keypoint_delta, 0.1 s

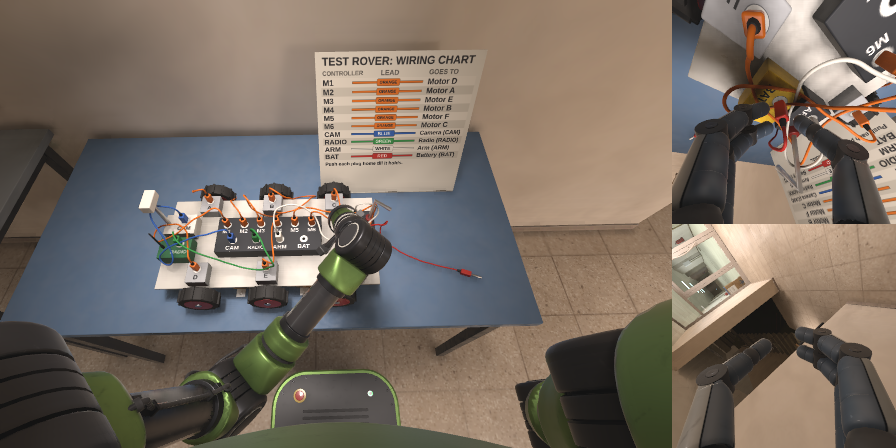R 857 438 32, 87 44 22, -50 78 38, 26, tips 0 -22 146, 12 21 147, -12 21 147. L 45 696 373, 19 92 33, -59 -16 79, 24, tips 0 19 145, 12 -24 148, -12 -19 146. Base. Head -1 60. Camera 1647, 0 87 50, 100 0 0

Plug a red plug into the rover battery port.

R500500500502496498497504502t500500500i500500500m500500500 L507494507491509480480505493t500495500i500507498m500505500 B500500500
